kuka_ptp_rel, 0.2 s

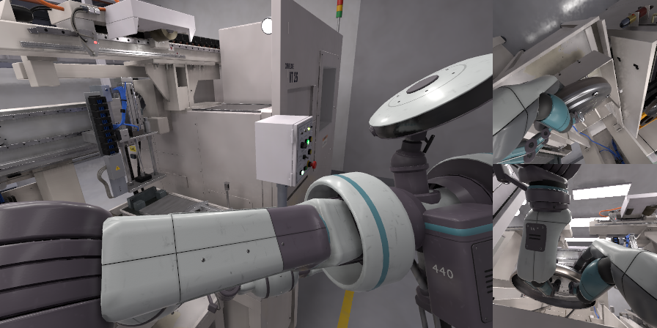R joints 59 -21 -92 76 -83 -28 137, 345 676 123, 11 95 -29, 37 23 90, 19, tips 23 47 150, 30 84 154, 6 88 155. L joints 68 124 -93 138 4 -55 -64, 310 742 153, 65 76 0, 5 -5 100, 10, tips 25 -62 147, 30 -91 154, 4 -93 161. Torso joints 495. Camera -306 493 726, 92 -22 -34, -25 -97 -4

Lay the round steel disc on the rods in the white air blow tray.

R: PTP_REL {A1 0.10, A2 0.09, A3 -0.12, A4 0.14, A5 0.05, A6 -0.16, A7 0.05}
R: GRIP(18.5)
L: PTP_REL {A1 0.01, A2 0.08, A3 -0.01, A4 0.16, A5 -0.05, A6 -0.12, A7 0.01}
L: GRIP(0.1)
